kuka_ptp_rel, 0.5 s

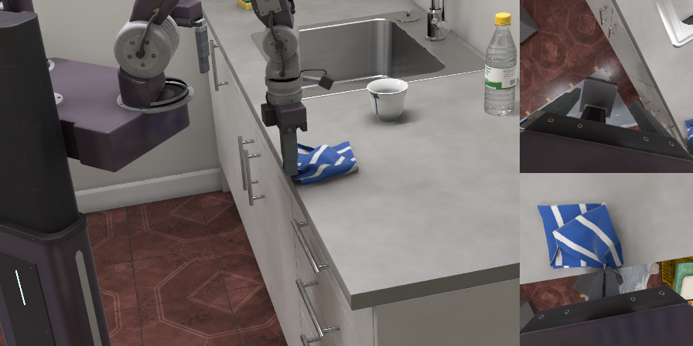R joints 63 28 141 -1 12 -20, 172 -407 25, 0 0 -100, -67 -75 0, 3. L joints -37 24 109 0 47 37, 343 -23 128, 0 0 -100, 0 -100 0, 110. Torso joints 733. Camera -1067 -1239 787, 72 53 -46, 55 -83 -9

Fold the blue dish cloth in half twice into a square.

R: PTP_REL {A1 -0.04, A2 -0.76, A3 -0.19, A4 0.16, A5 1.06, A6 -0.08}
R: GRIP(25.6)
L: PTP_REL {A1 0.04, A2 -0.04, A3 0.07, A4 0.01, A5 -0.04, A6 -0.04}
